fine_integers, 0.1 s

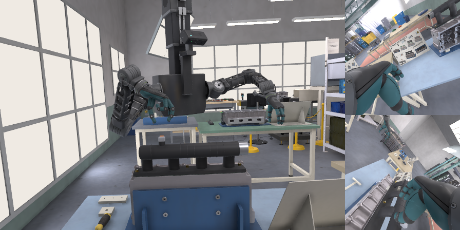R 584 -346 450, 27 -1 -96, 38 92 10, 42, tips 15 18 124, 24 75 125, 6 76 126, -10 41 66. L 431 397 349, 0 -1 -100, -99 17 0, 80, tips 15 1 124, 23 -95 125, 6 -95 126, -10 -40 66. Base. Camera 1484 -656 583, -92 37 -12, 38 93 -5
58385,-34576,44999,5788,28160,642,4228,1548,1814,12405,2393,7493,12537,597,7591,12556,-991,4058,6607,43069,39714,34851,20186,-24011,108,8050,1500,85,12431,2340,-9473,12509,621,-9457,12560,-976,-4009,6607,0,0,0

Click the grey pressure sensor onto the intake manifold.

53922,-32564,46796,5774,28242,671,4268,1554,1824,12406,2395,7487,12539,594,7597,12552,-988,4052,6566,43062,39691,34818,20190,-24012,101,8033,1504,113,12431,2343,-9518,12539,621,-9506,12545,-973,-4002,6607,-2,-1,-2
